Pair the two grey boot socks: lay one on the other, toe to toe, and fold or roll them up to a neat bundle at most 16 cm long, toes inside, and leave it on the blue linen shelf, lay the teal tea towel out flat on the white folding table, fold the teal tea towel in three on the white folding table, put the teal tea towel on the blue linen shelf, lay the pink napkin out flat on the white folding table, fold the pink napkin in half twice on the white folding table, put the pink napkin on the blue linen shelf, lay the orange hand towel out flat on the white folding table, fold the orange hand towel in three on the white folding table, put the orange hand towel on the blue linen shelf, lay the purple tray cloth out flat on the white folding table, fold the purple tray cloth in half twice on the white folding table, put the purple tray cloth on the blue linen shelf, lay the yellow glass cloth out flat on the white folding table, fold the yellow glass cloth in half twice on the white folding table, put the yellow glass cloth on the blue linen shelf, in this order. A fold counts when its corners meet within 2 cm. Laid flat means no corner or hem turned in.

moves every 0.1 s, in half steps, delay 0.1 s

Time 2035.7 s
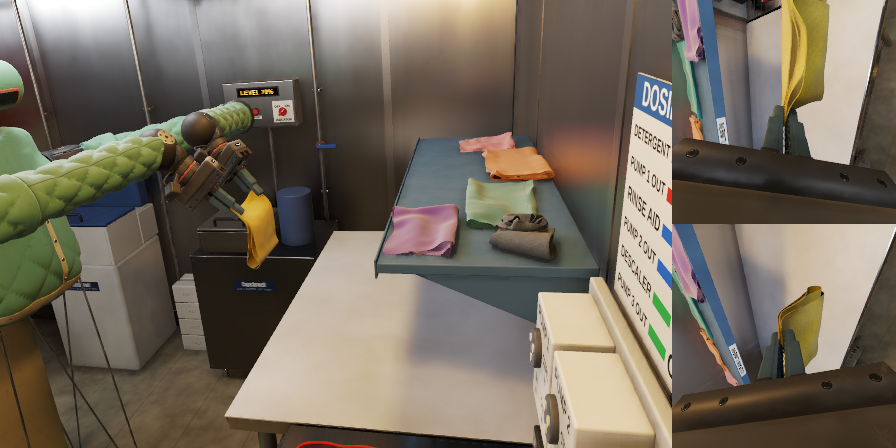C520 R440588532570572503428570496004e345552418 L446587564562571466438571534004e409560708

R496452499e504462501 L498450499e505460494
R496454499e504464501 L498454499e505462494
R498454499e506464502 L497454497e505462494
R497456497e506466502 L496456499e505464494
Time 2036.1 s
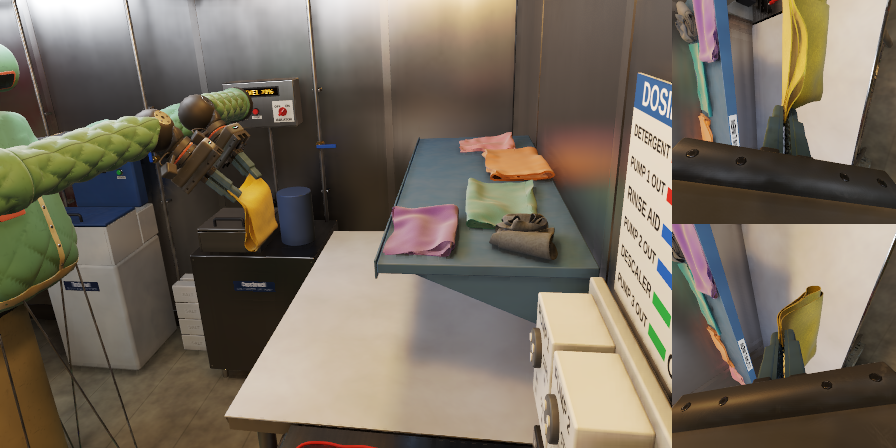C520 R440578532570572503428570496004e345542418 L446577564562571466438571534004e409550708

R496454499e504464501 L496452499e505462494
R496452499e504464501 L496452499e505462494
R496450499e506462502 L496450499e505460494
R496454499e506462502 L497452497e505460494
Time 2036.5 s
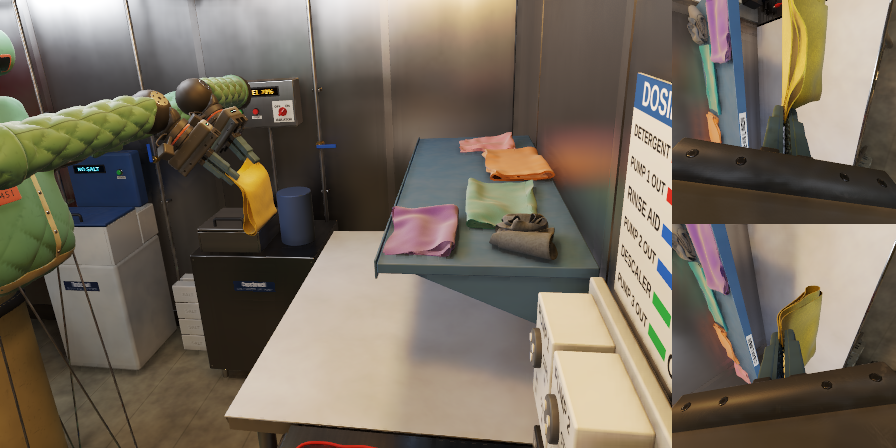C520 R440569532570572503428570496004e345532418 L446568564562571466438571534004e409540708

R497452497e506462502 L497452497e505460494
R497454497e506464502 L497454497e505462494
R496460499e506466502 L496460499e505464494
R496470499e506474502 L496470499e505470494
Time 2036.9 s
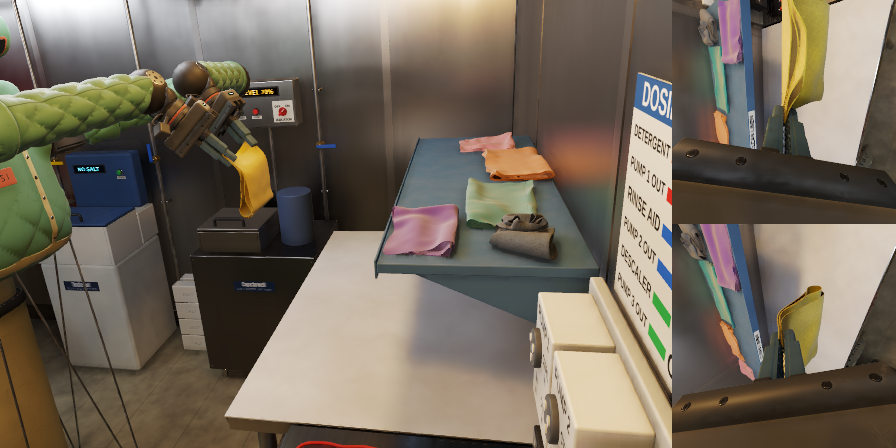C520 R440559532569572503428570496004e345522418 L446558564562571466438571534004e409530708

R496476499e506482502 L496474499e505480494
R497486497 L497484497
hold
hold
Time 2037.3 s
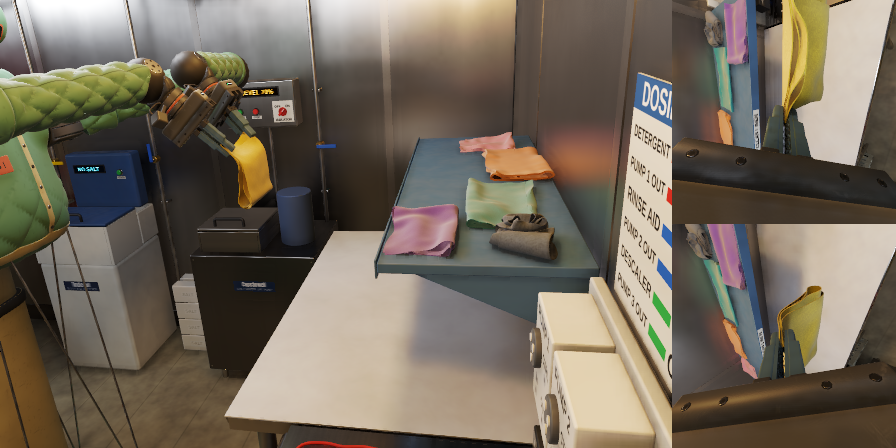C520 R440554532569572503428570496004e345517418 L446554564562571466438571534004e409525708

hold
hold
hold
hold
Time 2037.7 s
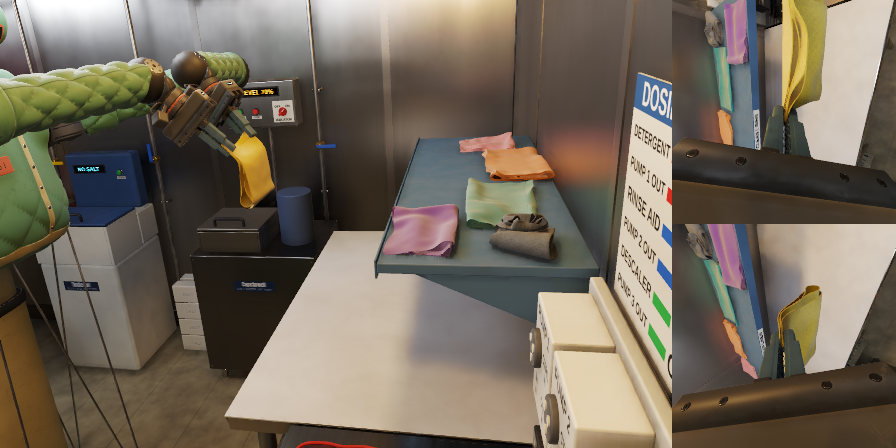C520 R441554532569572503428570496004e345517418 L446554564562571466438571534004e409525708

B500502501
R496496499 B501507501
B502512500
B503518499
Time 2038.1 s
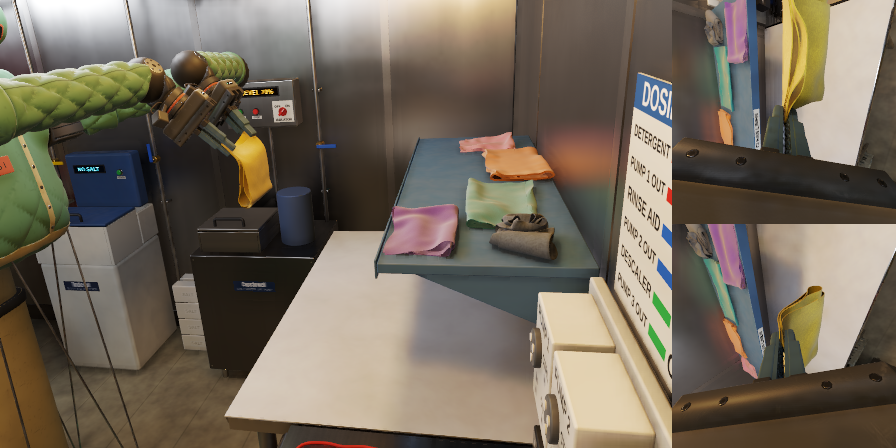C520 R441554533570572503428570496004e346517420 L446553565562571466438571534004e410525709

B504525499
B505531499
B506536500
B507541500
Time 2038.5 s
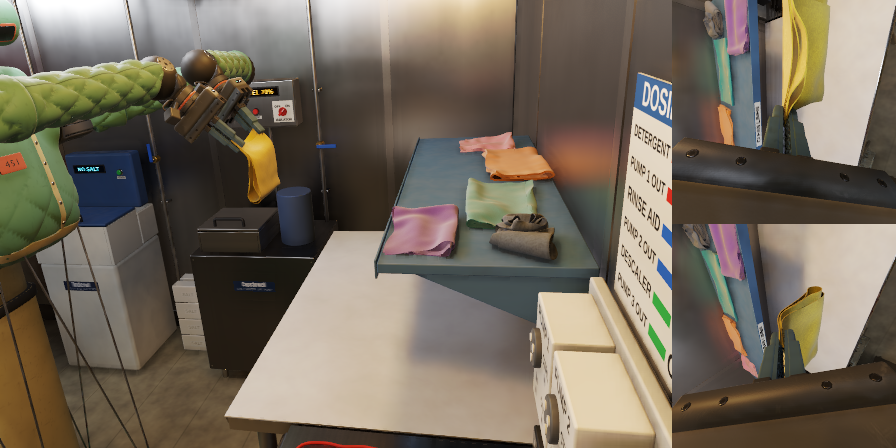C520 R445554542570572503428570497004e350517429 L451554573562571466438571535004e414525718

B508545499
B509548499
B509551500
B510555499
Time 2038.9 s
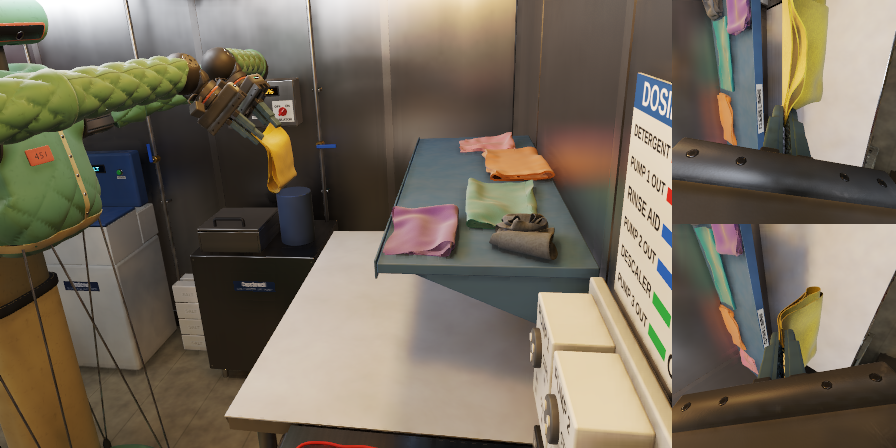C520 R454554559570572503428570496004e358517446 L460554591562571466438571535004e423525735

B510555499
B510557500
B509555500
B509555499
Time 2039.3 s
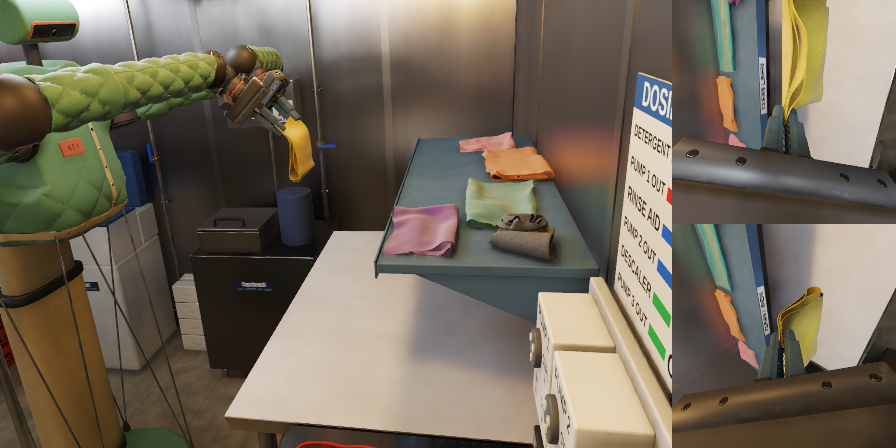C520 R465554580569572503428570497004e369517467 L471554612562571466438571535004e435525756

B510553499
B510552499
B508549499
B508546499
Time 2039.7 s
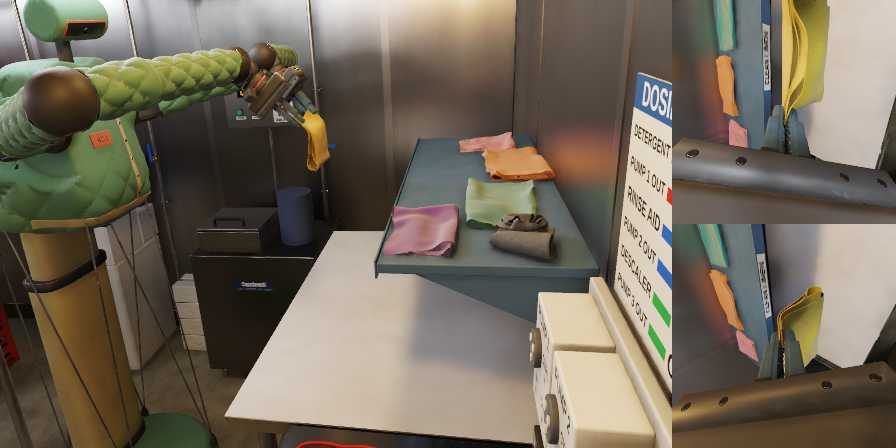C520 R475554601570572502428570497004e379517488 L481553633562571466438571535004e446525777

B507541500
B506536500
B506532500
B505526499
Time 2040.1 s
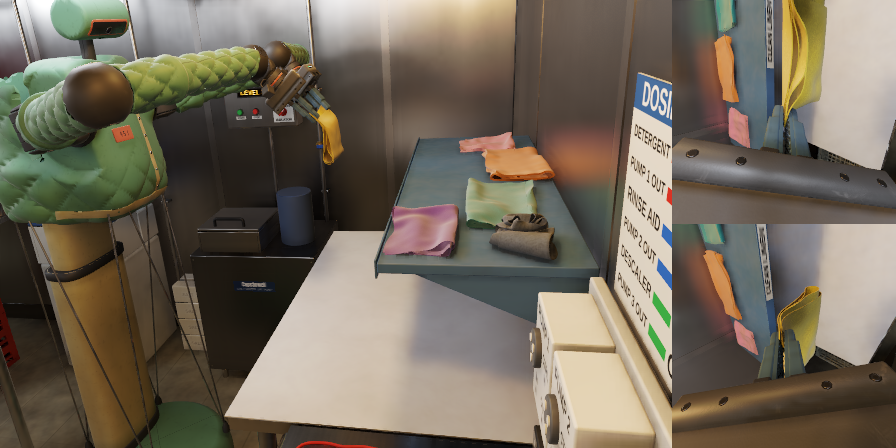C520 R483554617569572502428569497004e386517504 L489554649562571465438571535004e454525793

B503519499
B502513500
B501507500
L494496498
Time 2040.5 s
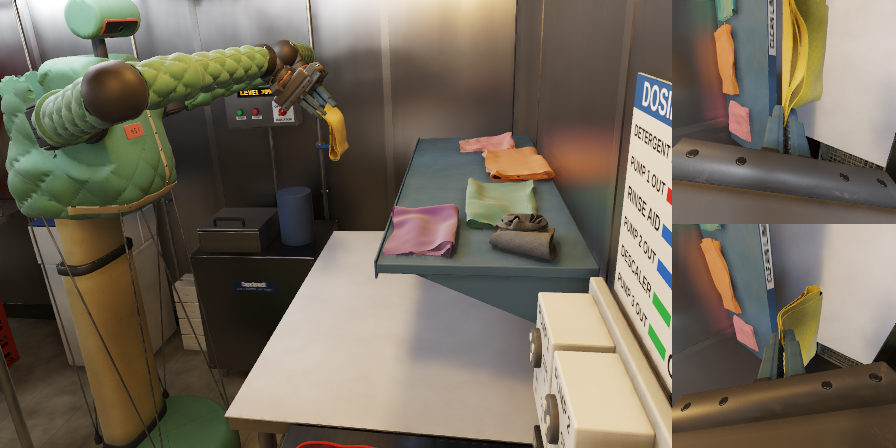C520 R487554625569572502428569497004e390517511 L494554657562571465438571535004e459525800

hold
hold
hold
hold
